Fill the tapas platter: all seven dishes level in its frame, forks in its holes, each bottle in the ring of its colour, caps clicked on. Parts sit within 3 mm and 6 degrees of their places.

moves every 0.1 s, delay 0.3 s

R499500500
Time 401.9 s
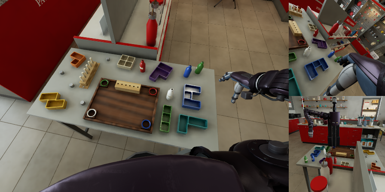C561 R582613319500600500485500599081t513490603i518589604m503589605r489590602l476588586e615534247

hold
Ri501500500r500491501l500498501
Rm501500500r500464495l502480506
Ri502500500m502500500r502446473l505455497
Rr502457456l506448473
Rr502480463l503468461
Rl502489470
Rl500500486
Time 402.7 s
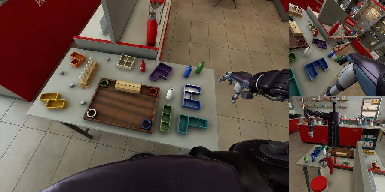C561 R583613319500600500485500599081t513490603i519589604m505589605r490543587l479554589e615534247

Rr500500495l501500495
R498500500r500501497
R494500499499502504500r500501497
R489501498497506509500r500500499
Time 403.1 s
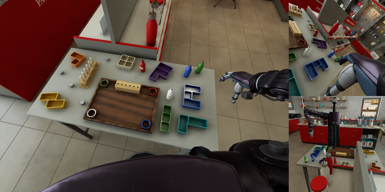C561 R583613319500600500485500599081t513489603i520589604m505589605r491533559l482532553e615534247

R482501497495511516500
R476501497493515523500
R469500497491520530500
R464497497488524535500
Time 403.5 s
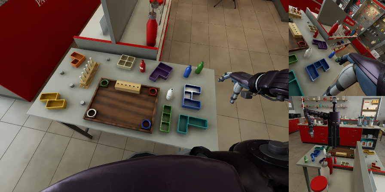C561 R581613319494600499488501599081t513489603i520589604m505589605r492534556l482533550e615534247

R460493499485529541500
R459488502482533545500e502513502
R459484505477537550500e502514503
R462481509473540553500e502515504
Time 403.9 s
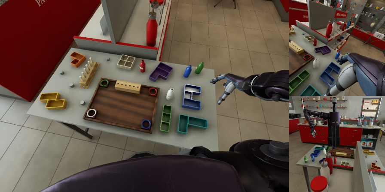C561 R569613317458590493511512599081t513489603i520589604m505589605r492534556l482532550e616537248

R468479514469542556500
R474479518465544558500
R481481521460546560500
R488487523456547560500
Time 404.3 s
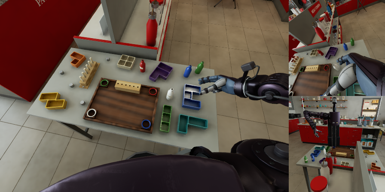C561 R553606319411546506533554577081t513489603i520589604m505589605r492534556l482532550e616541249

R495494523453546560500
R500502521451546559500
R502510518449546559500
R504520511448545555500
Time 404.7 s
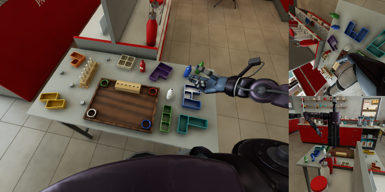C561 R546597329417488555501597522081t513489603i520589604m505589605r492534556l482532550e616546253

R503526505448544553500
R501530497449544549500
R499532491451542545500
R497532485452541540500
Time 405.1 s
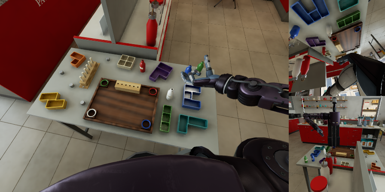C561 R549600337476498597430570484081t513489603i520589604m505589605r492534556l482532550e616551258

R494530481455538535500
R492527478458536530500
R491523477462533525500
R490519477466530521500e498503509
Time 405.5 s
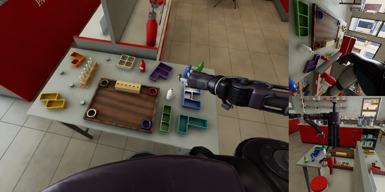C561 R551616333514566574401504515081t513489603i520589604m505589605r492534556l482532550e615555263

R490515478470526517500e498500510
R492511481475522513500e498499509
R493508485480517509500
R495505488486512506500
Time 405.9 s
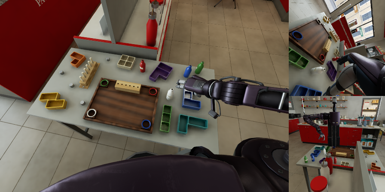C561 R547626323509596528418491557081t513489603i520589604m505589605r492534556l482532550e614557267

R496503492491507503500
hold
hold
R499500500500500500500
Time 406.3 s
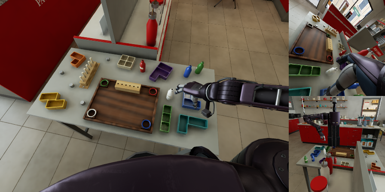C561 R545629316501600502433499575081t513489603i520589604m505589605r492534556l482532550e613556268

hold
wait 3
R498499500
hold
hold
